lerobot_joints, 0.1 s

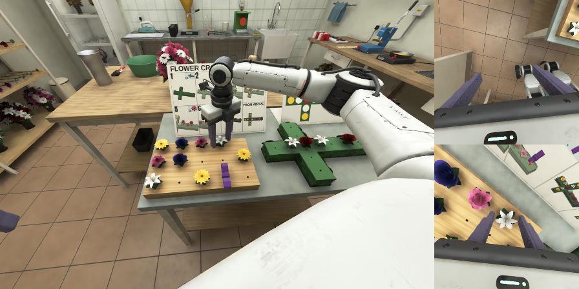R joints 86 43 -85 93 87 -93 40, 500 -225 24, 0 0 -100, 16 -99 0, 61. L joints 109 69 -82 119 -70 109 -126, 352 308 175, 0 0 -100, 0 -100 0, 128. Torso joints 356. Base. Head -26 46. Camera 142 -35 429, 62 -30 -73, -44 -90 0
{"right_j1.pos": 86.0, "right_j2.pos": 43.2, "right_j3.pos": -84.6, "right_j4.pos": 92.5, "right_j5.pos": 87.3, "right_j6.pos": -92.8, "right_j7.pos": 39.7, "right_grip.pos": 48, "left_j1.pos": 109.1, "left_j2.pos": 69.2, "left_j3.pos": -81.7, "left_j4.pos": 119.1, "left_j5.pos": -70.5, "left_j6.pos": 109.1, "left_j7.pos": -126.3, "left_grip.pos": 100, "t1.pos": 355.7, "forward.pos": 0.0, "left.pos": 0.0, "turn_left.pos": 0.0, "pan.pos": -25.9, "tilt.pos": 46.5}

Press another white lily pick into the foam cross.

{"right_j1.pos": 86.1, "right_j2.pos": 43.2, "right_j3.pos": -84.6, "right_j4.pos": 92.5, "right_j5.pos": 87.3, "right_j6.pos": -92.8, "right_j7.pos": 39.7, "right_grip.pos": 7, "left_j1.pos": 109.1, "left_j2.pos": 69.2, "left_j3.pos": -81.7, "left_j4.pos": 119.1, "left_j5.pos": -70.5, "left_j6.pos": 109.1, "left_j7.pos": -126.3, "left_grip.pos": 100, "t1.pos": 355.7, "forward.pos": 0.0, "left.pos": 0.0, "turn_left.pos": 0.0, "pan.pos": -25.8, "tilt.pos": 46.5}
